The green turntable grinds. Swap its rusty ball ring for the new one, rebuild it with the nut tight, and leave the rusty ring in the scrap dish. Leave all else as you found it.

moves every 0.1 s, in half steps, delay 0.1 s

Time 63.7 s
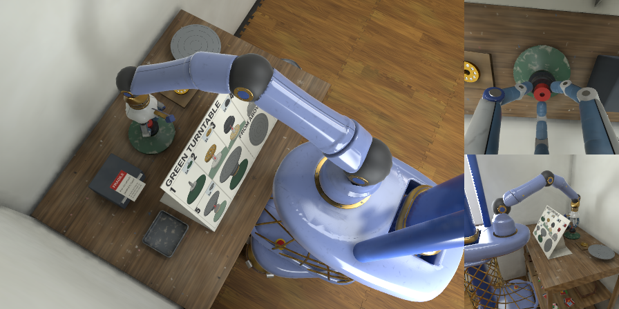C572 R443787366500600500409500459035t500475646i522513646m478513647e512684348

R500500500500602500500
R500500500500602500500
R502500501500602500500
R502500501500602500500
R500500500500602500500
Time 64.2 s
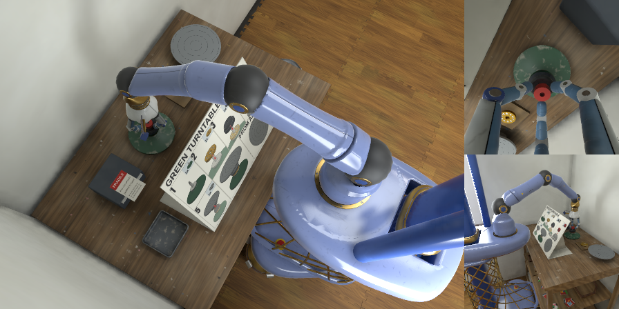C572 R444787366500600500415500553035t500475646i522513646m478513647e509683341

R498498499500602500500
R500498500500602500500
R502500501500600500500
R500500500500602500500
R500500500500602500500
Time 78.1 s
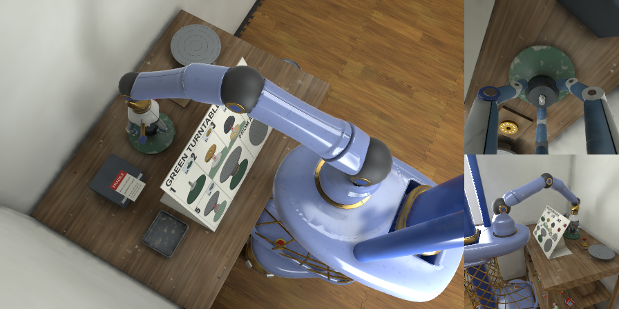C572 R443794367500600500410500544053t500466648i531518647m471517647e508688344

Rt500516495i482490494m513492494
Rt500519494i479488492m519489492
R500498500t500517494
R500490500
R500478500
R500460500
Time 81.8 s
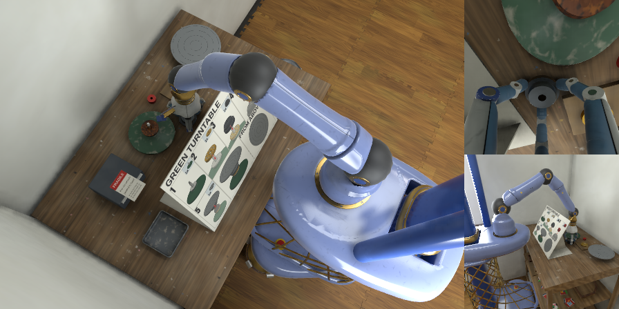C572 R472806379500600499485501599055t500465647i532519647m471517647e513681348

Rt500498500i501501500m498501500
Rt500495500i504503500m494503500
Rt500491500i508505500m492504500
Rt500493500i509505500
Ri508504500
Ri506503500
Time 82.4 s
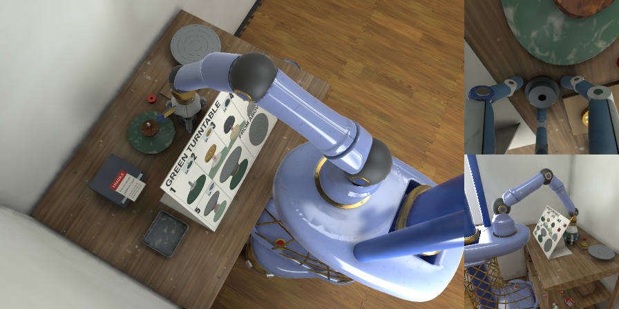C572 R472806379500600499485501599072t500456647i540523647m463521647e513681348

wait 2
Ri499499500
Ri497498500
Ri496498500
Ri496498500
R500498500i497498500
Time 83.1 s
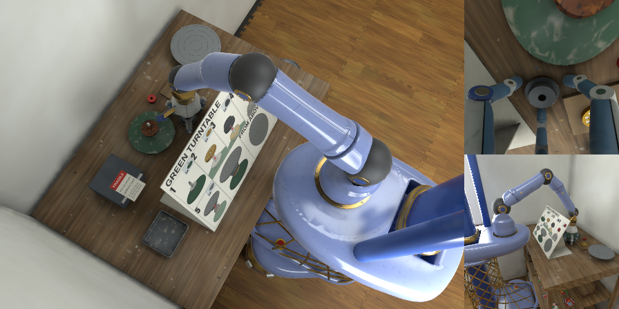C572 R472806379500600499485501599073t500456647i540523647m462522647e513681348

R500490500
R502476501
R502456501
R498438499
R495424497
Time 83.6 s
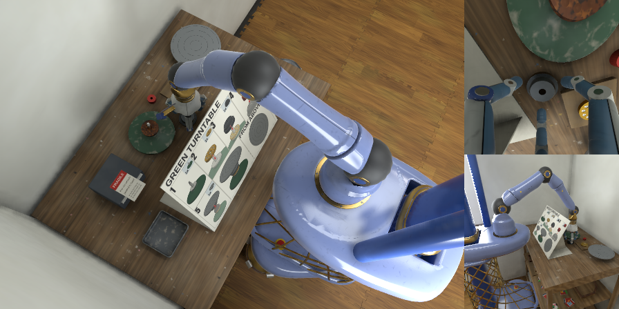C572 R472799380500600500485500599071t500456647i538522647m462522647e516675346

R487422495500500500500t500501500i499500500m501500500
R464438486
R439458475500502500500
R423470466500504500500
R417478464500504500500
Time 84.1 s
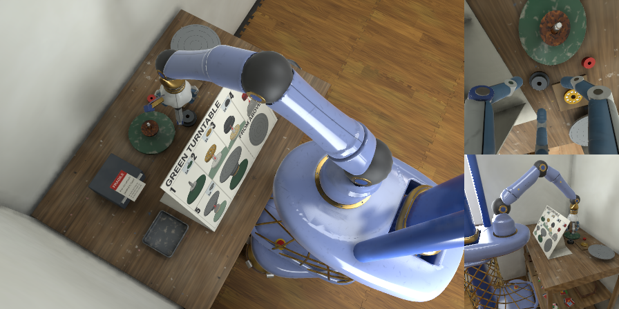C572 R462783375500600500486500599070t500457647i537522647m463522647e516672340

R422488464500506500500
R433496465500510500500
R452502475
R472504485499504502500
R486502493499504502500
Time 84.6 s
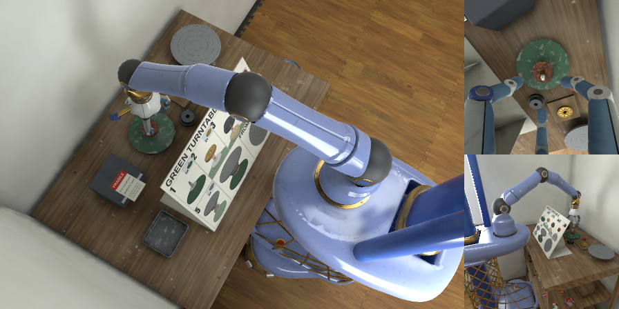C572 R445781367501600500492500600070t500457647i537522647m463522647e509681336

hold
hold
hold
R499498502
hold
R500500500
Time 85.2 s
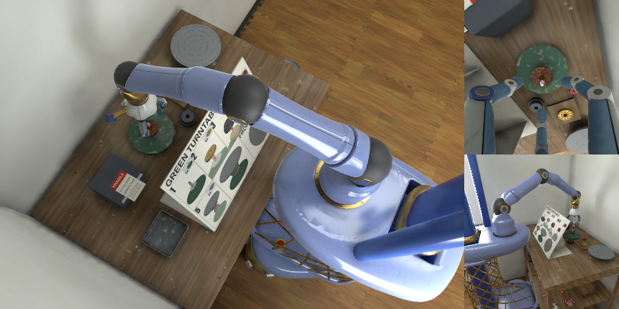C572 R443781366500600500493500600070t500457647i537522647m463522647e509681335

hold
hold
R500508500
R500520500
R499538502
R500550500
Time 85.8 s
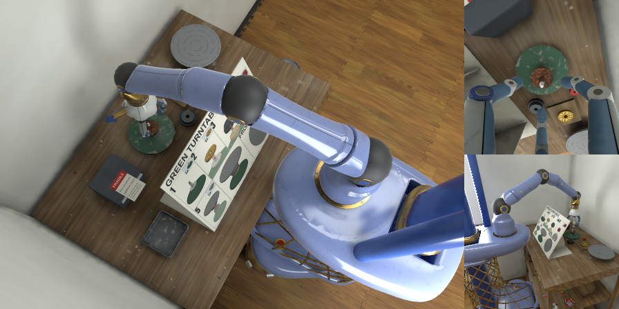C572 R443784366500600500493500600070t500457647i537522647m463522647e508684336

R498552499
R500548500
R500536500
R500524500
hold
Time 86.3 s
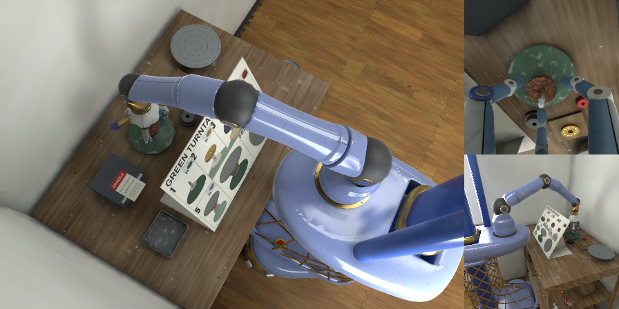C572 R443796366500600500493501600070t500457647i537522647m463522647e505690337

hold
hold
R500500500t500503500i498498500m502498500
Rt500509500i493495500m507495500
Rt500512500i490494500m510494500
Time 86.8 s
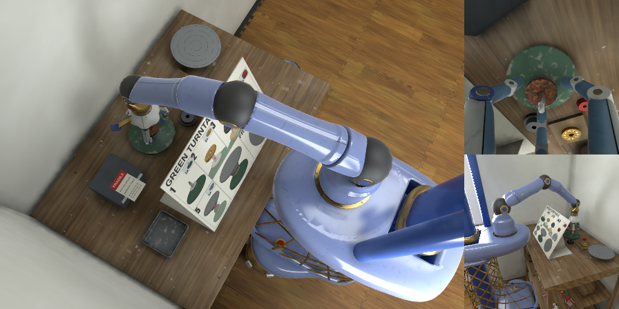C572 R443797366500600500493500600065t500460647i536520647m465520647e505690337

Rt500512500i489494500m511494500
Ri489494500m510494500
Rt500503498i496498498m504498498
Rt500508496i490494495m510494495
Rt500514494i484490492m516491492
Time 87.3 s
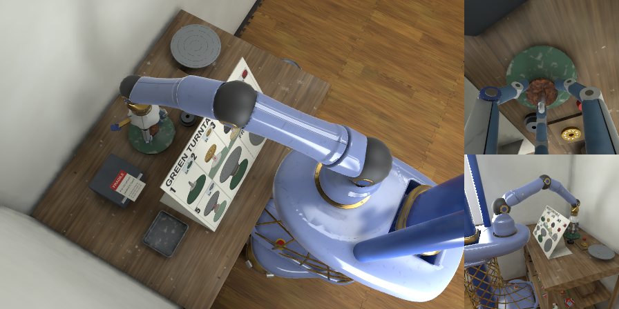C572 R443797366500600500493500600048t500468646i528516647m472516646e505690337

R500498500
R500490500
R500480500
R500468500
R500456500
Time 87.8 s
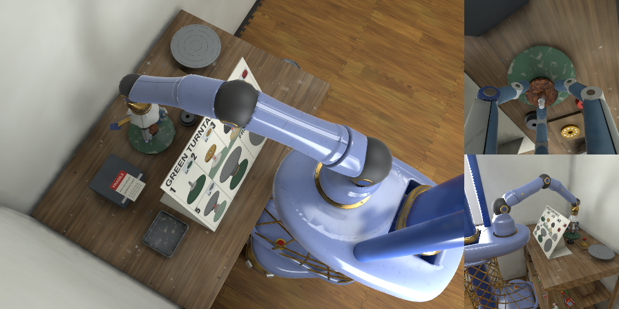C572 R443794366500600500493500600047t500469646i528516646m473516646e506689337

R502444501
R501442503
R502454501
R502472501
R502488501
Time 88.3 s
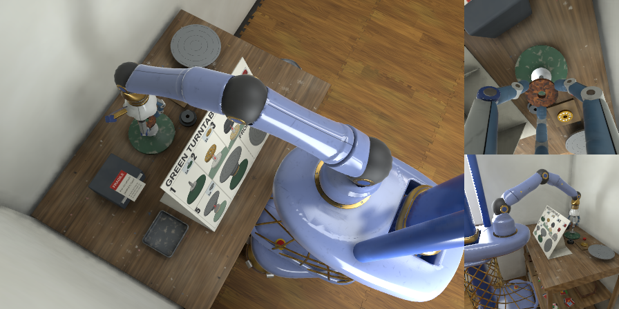C572 R443781366500600500493500600047t500469646i528516646m473516646e509681336

R500494500
hold
hold
R500498500
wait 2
R498496487500502500500m514490494
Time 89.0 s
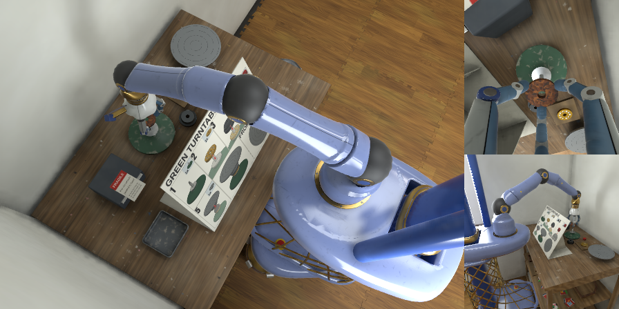C572 R443780366500600500493500600047t500469646i528516646m473516646e509681336

R495494470500504500500
R490490445500506500500
R483486424500510500500
R480484408500512500500
R479484401500514500500
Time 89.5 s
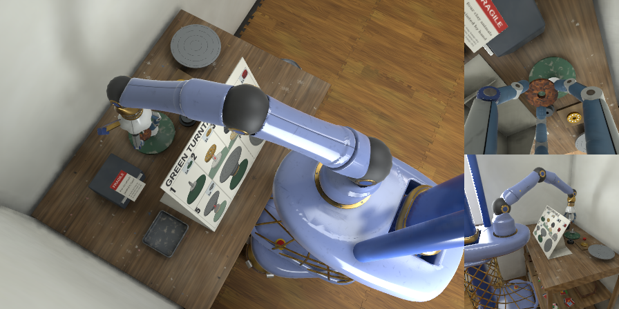C572 R440778350500600500501500600047t500469646i528516646m473515646e509678326

R480482399500514500500
R480480397500514500500
R480480397500514500500
R477482398498514499500
R477482398498514499500
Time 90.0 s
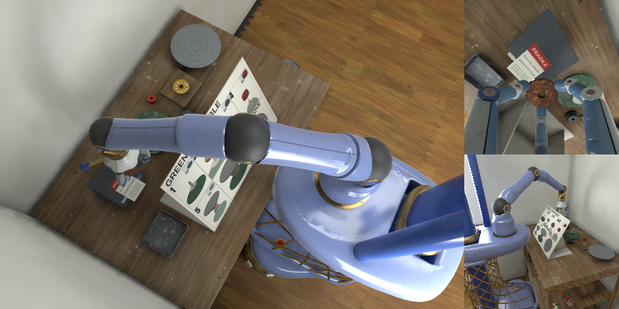C572 R434773322500600500514500599047t500469646i528516646m473515646e509679311

R479482399500514500500
R492490399500512500500
R506502402500512500500
R530518412500510500500
R553534429499506502500
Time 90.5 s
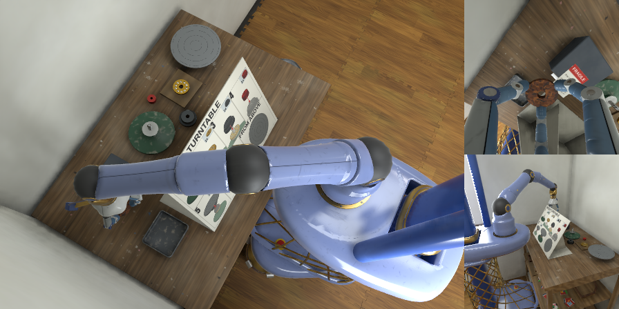C572 R434773295500600500526500597047t500469646i528516646m473515646e510680297

R569544450499504502500
R580550467
R580552476
R573548482
R549534487
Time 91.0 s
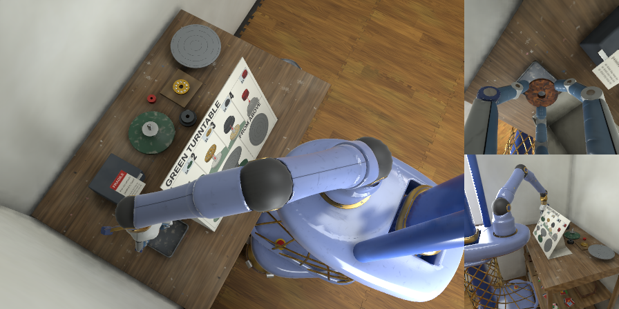C572 R454786285499600500528500596047t500469646i528516646m473515646e518672290

R529520492
R513508496
R505502498
R503500499
R503500499
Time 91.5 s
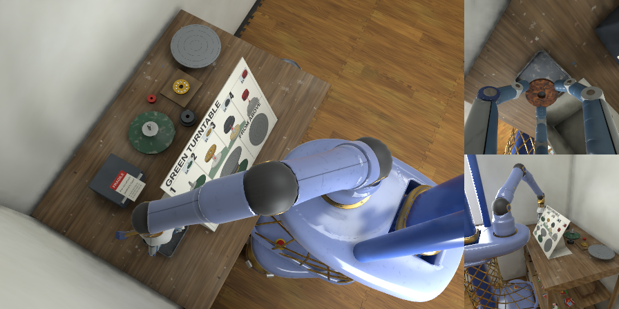C572 R458789284499600500528500596047t500469646i528516646m473515646e519672289

hold
hold
hold
R501510503
R503522504
R505540507i485489494m515491494
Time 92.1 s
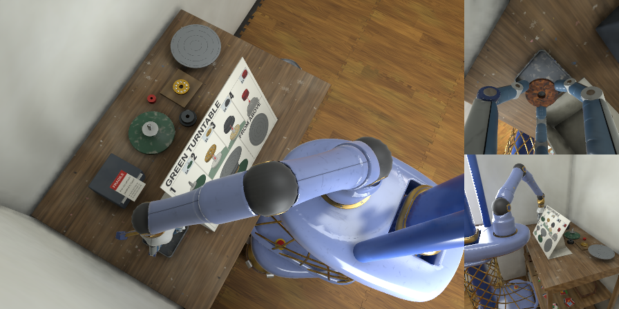C572 R459791284500600500528500596047t500469646i528516646m473515646e518673289

R507552508
R505550507
R504540502
R500528500
R500520500t500510497i488492496m511493496
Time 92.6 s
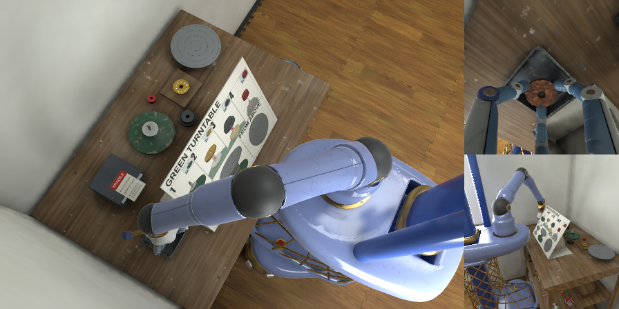C572 R460802286500600500528500596047t500469646i528515646m473515646e514679289

R502510501t500503499i496497499m504498499
Rt500499500i501500500m499500500
Rt500499500i501501500m499501500
Rt500499500i501501500m498501500
R500498500t500498500i502501500m498501500
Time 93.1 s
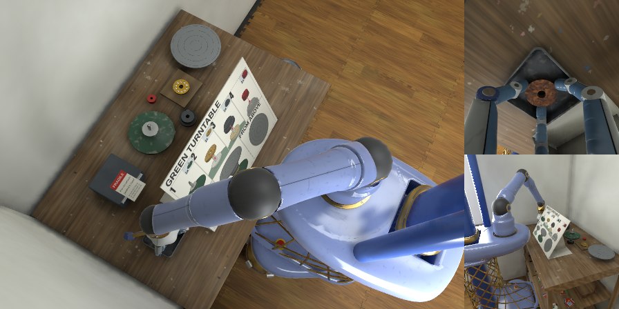C572 R460805286500600500528500596051t500466646i530516646m471516646e513681289

Rt500495500i504502500m496502500
Ri504503500m496502500
Rm497502500
R500500500
Ri503502500
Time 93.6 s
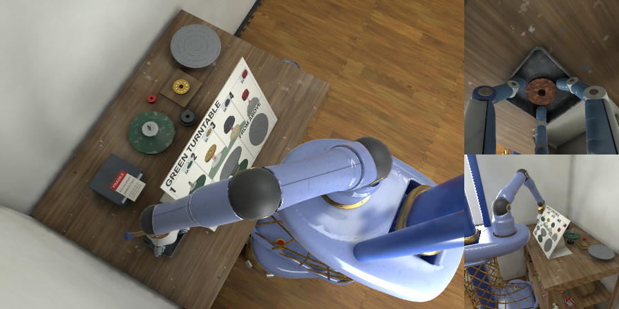C572 R460805285500600500528500596060t500461646i533519646m467519647e513680289

hold
Ri503503501m499501501
Ri504503501
hold
R500498500m498501500
R500490500
R498476499
R497454496i501500500
R491434495i499499500m501499500
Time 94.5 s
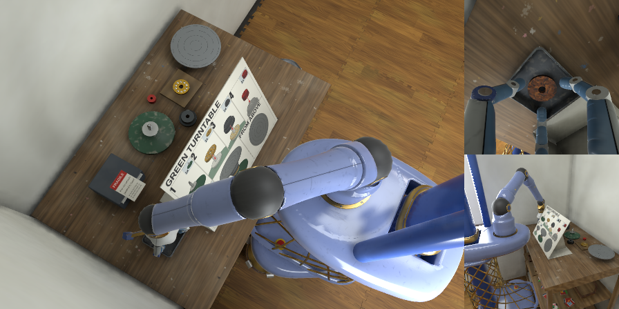C572 R460801285500600500528500596064t500461646i536521647m466520647e514679289

R474426502i498498500m501499500
R451426511t500498501i500499500m499500500
R434430515
R426436520t500498500
R422440529
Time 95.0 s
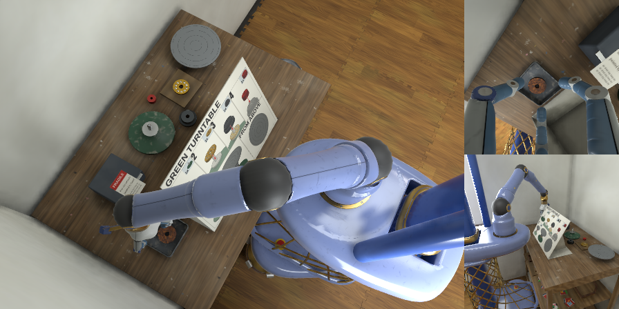C572 R446780288500600500528500596065t500460647i535520647m465520647e515675292

R422440536
R441450553
R460462572500498500500
R486482587
R506498596500498500500
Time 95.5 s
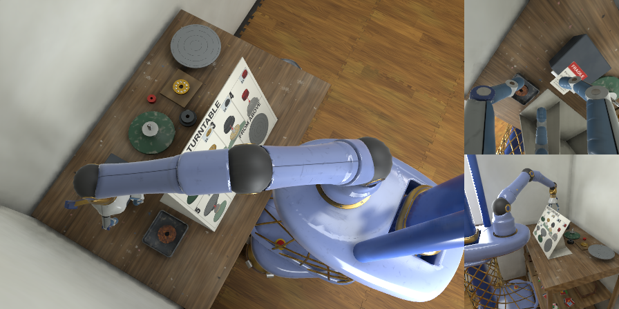C572 R432768302500600500527500596066t500459647i536520647m465520647e510680300

R519506598500496500500
R527508600500496500500
R531508600
R533506601500498500500
R531506600500496500500
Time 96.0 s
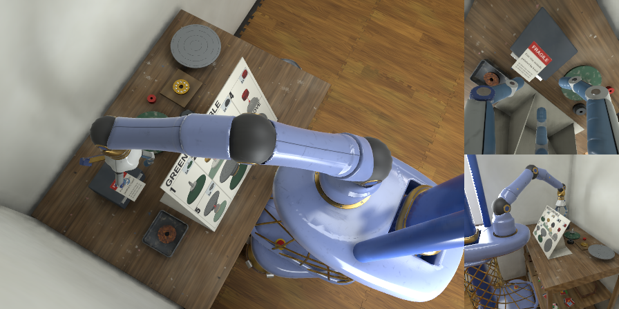C572 R439770332500600500524500597066t500459647i536520647m465520647e511674315

R531504600
R533506601500498500500
R531508600500496500500
R530514597
R530518597503498499500
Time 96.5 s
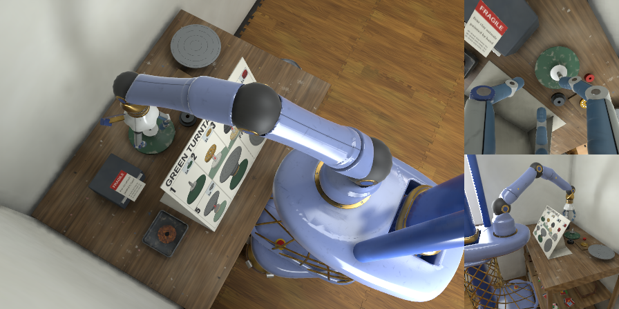C572 R448773359500600499521501598066t500459647i536520647m465520647e513672329

R530522597503498499500
R531526595500498500500
R531530591
R533536587
R532542585
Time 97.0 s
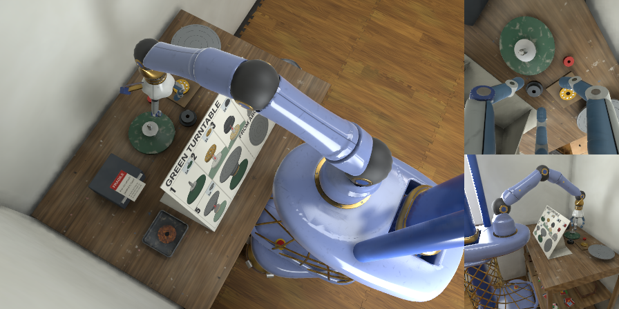C572 R456781385500600499520501598066t500459647i536520647m465520647e514678344

R533548580
R531546575
R528540567
R520528549
R512518529
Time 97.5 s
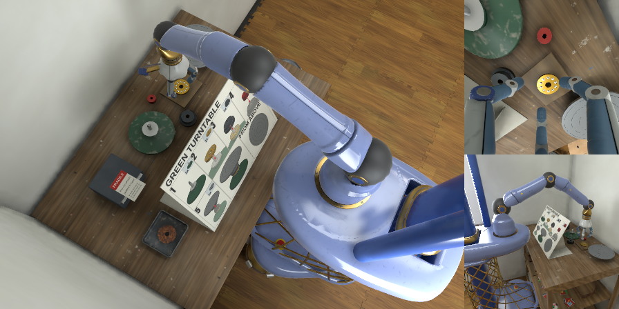C572 R464792404500600499520501598066t500459647i536520647m465520647e514687356

R505508512
R502504505
hold
R502500501
hold
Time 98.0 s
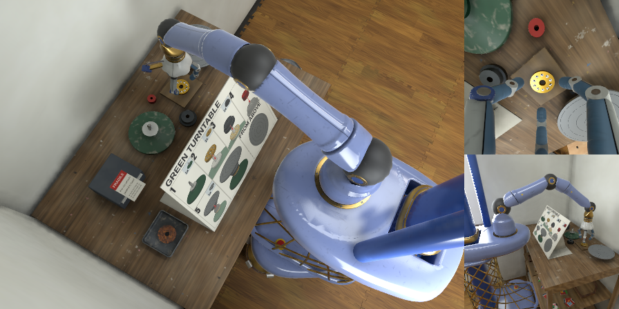C572 R465793406500600500520500598066t500459647i536520647m465520647e514688357

hold
hold
R502510501
R504524502
R503538504
R503546504
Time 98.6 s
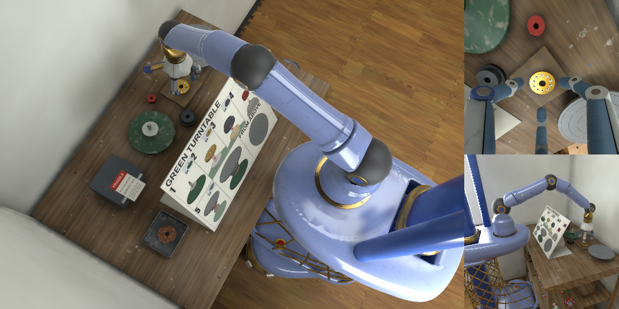C572 R465797406500600500520500598066t500459647i536520647m465520647e514691359

R501538503
R500524500
R501512498
Ri500501500
hold
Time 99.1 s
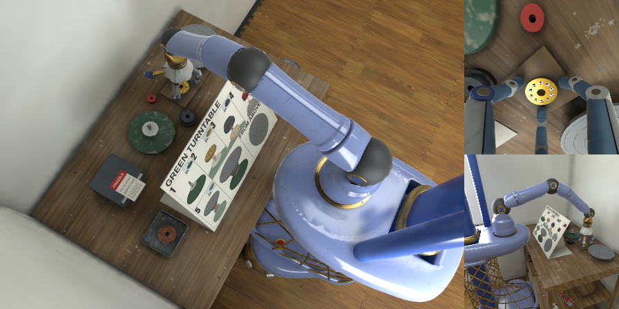C572 R465804407500600500520500598065t500459647i536520647m465520647e513695359

Rt500503500i497499500m502499500
Rt500508500i493496500m507496500
Rt500512500i490494500m510494500
Rt500512500i490494500m510494500
Rt500512500i489494500m510494500
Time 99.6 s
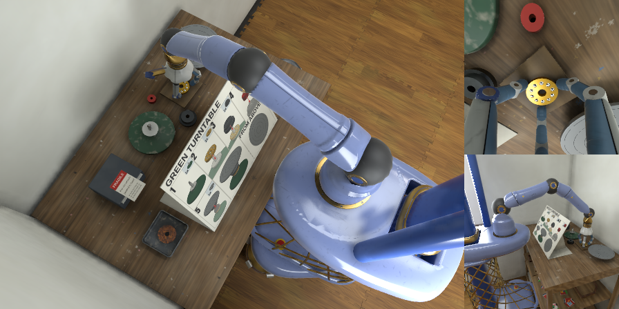C572 R465804407500600500520500598049t500469647i529517647m471517647e513695359

Rt500503499i495497499m505497499
Rt500511495i485491493m515491493
Rt500519491i475485487m525485487
Rt500522490i472484486m527484486
Rt500521491i473485487m526485487
hold
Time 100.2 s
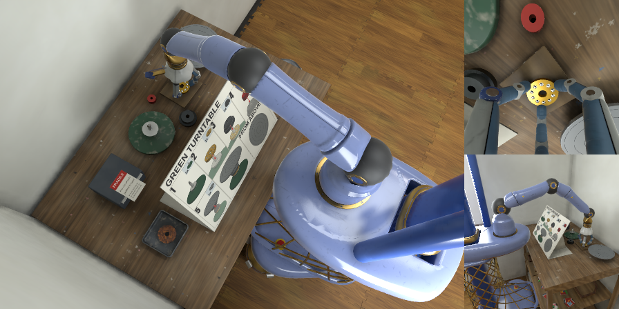C572 R465804407500600500520500598045t500472646i527516646m473516646e513695359

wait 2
Rt500519492i475485488m525486488
Rt500513495i481489492m519489492
hold
R501510498t500511495i482491492m517490492
R501504498t500512495i481490491m518489492
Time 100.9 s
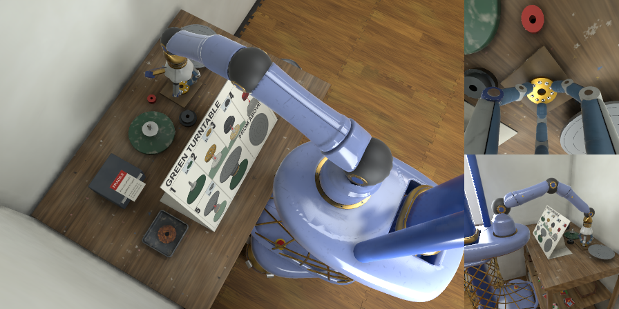C572 R465803407500600500520500598037t500476644i524513645m476514645e513694359

R501496498t500513495i480490491m519489491
R501486498t500514494i479489490m520488490
R500474500t500515493i478489489m521488489
R500458500
R500448500
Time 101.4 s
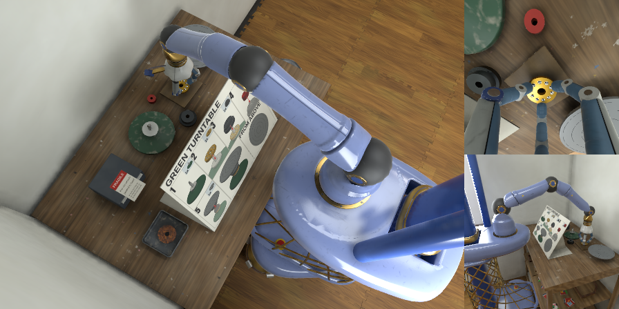C572 R465798406500600500520500598037t500475645i524513645m477514645e514691358

R500458500
R500474500
R500486500
hold
hold
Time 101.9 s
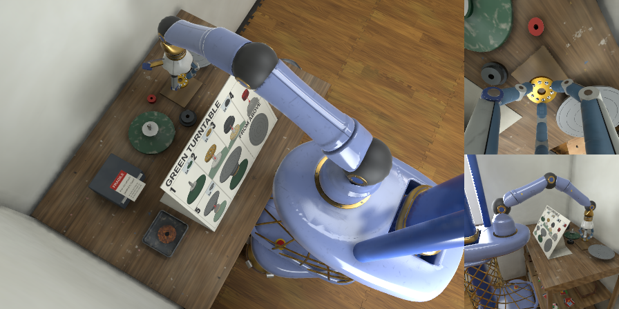C572 R465791406500600500520500598037t500475645i524513645m477514645e515687357

hold
hold
R497496494
R490492484
R484486471
R478478457
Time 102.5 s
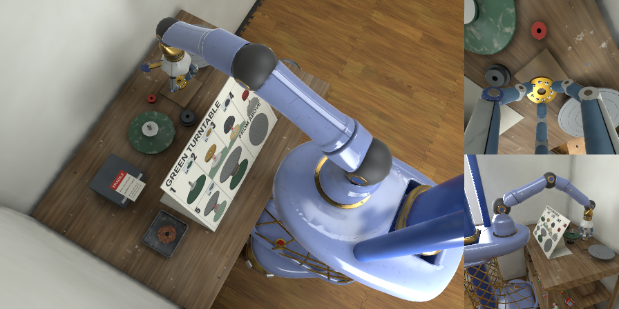C572 R463790403500600500520500598037t500475645i524513645m476514645e514686355

R469470443
R462466430
R458462421
R458460417500498500500
R459466420500496500500
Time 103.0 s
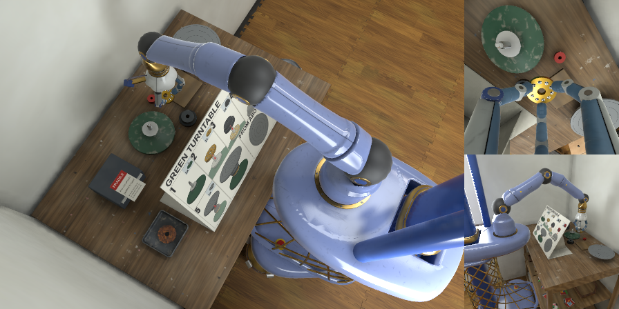C572 R453780384500600500519500598037t500475645i524513645m476514645e512679343

R460478425500494500500
R463488438500492500500
R468496449498490499500
R479502467498492499500
R487504482500494500500
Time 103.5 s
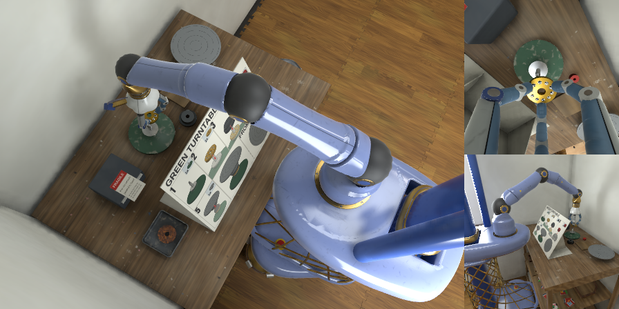C572 R444778368500600500512500599037t500475645i524513645m476514645e510680335

R496502491
R497498496
R498498499499500502500
hold
R500498500
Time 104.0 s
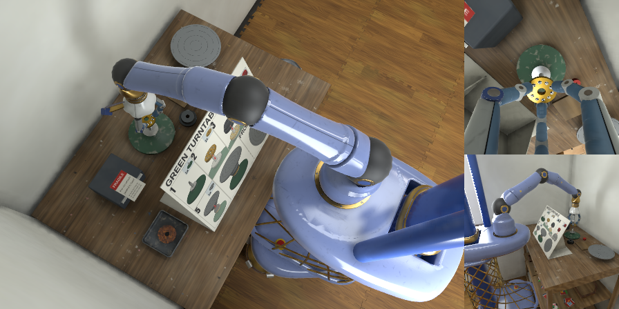C572 R443778367500600500511500599037t500475645i524513645m476514645e509680335

hold
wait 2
R500512500
R501524498
R501532498
R503534499
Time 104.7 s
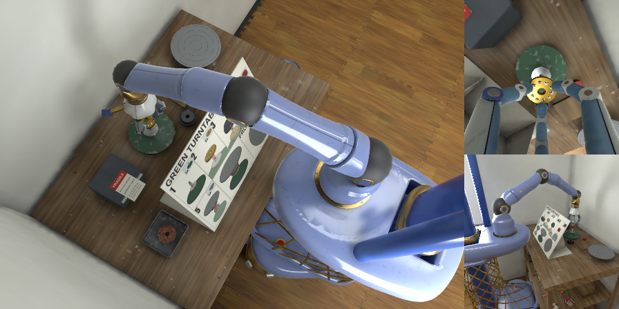C572 R443782366500600500511500599037t500475645i524513645m476514645e508682335

R502534501
R500532500
R500532500
R498530499
R500526500
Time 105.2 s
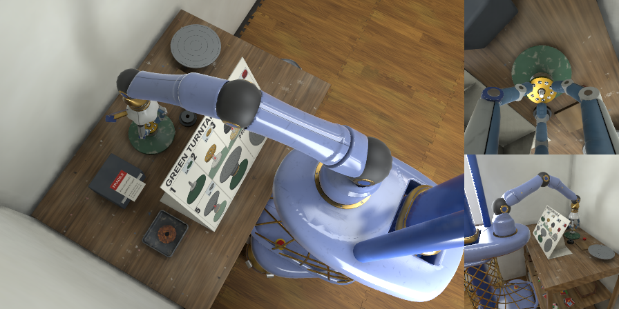C572 R443791366500600500511500599037t500475645i524513645m476514645e506688336

R500524500
R500512500
hold
hold
Rt500513494i480489490m519489490
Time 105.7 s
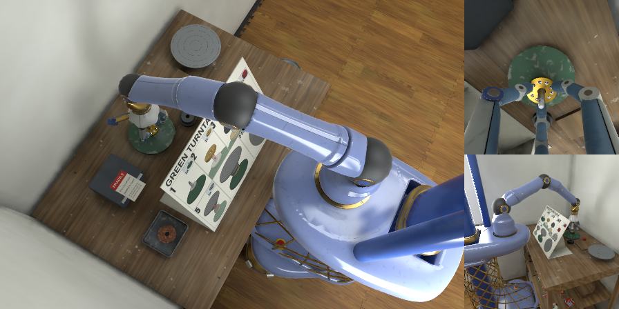C572 R443795366500600500511500599037t500475645i524513645m476514645e505689336

Rt500502498i492496496m508495496
Rt500490502i505504501m494503501
R500500500t500485502i510507501m489507501
Rt500485502i513509502m487508502
Rt500492501i508505501m492505501
Rt500498500
hold
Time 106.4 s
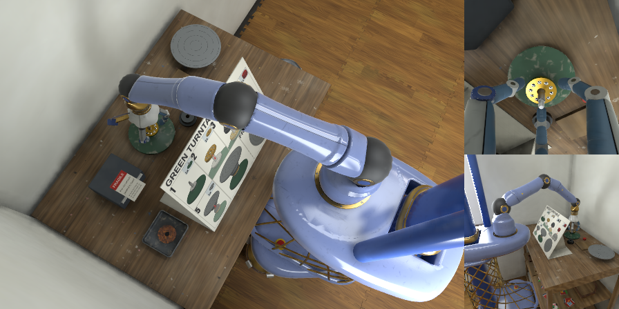C572 R443795366500600500511500599065t500460646i535520647m465520646e505689336

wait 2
R500494500
R500482500
R501462498
R501442498
R505436503500498500500
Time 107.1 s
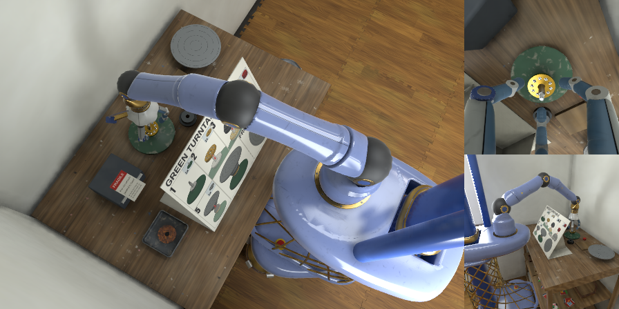C572 R443787366499600500511500599065t500460646i535520647m465520646e507685335

R514446507501496498500
R530474516501492498500t500494500i505503500m495503500
R549508523500488500500
R565532532500484500500
R576546535498480499500
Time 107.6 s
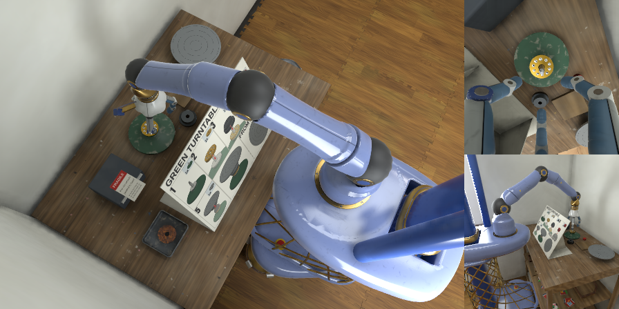C572 R454784371500600500501500600074t500455646i539523647m461523646e513676337

R580548537498480499500
R578544536500480500500
R560532527501484498500
R539520516501490498500
R520512508
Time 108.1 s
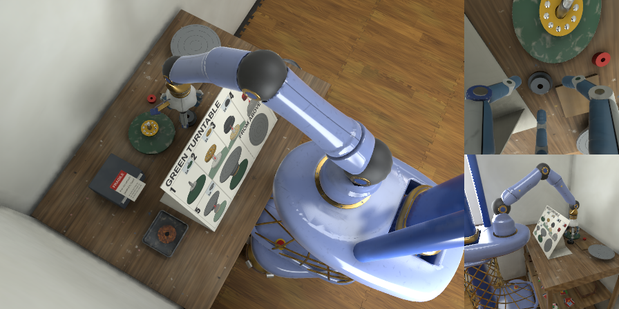C572 R470794379500600500486500599076t500454646i540523647m460523646e517674345

R509504505500498500500
hold
R500500500
hold
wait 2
R497510501
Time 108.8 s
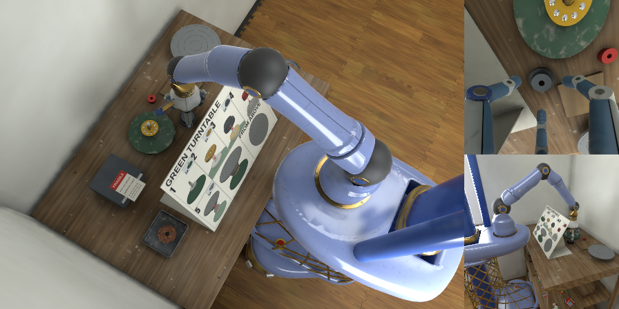C572 R472795380500600500484500599076t500454646i540523647m460523646e517674346

R497524501
R496538500
R497546501
R498540499
R500528500
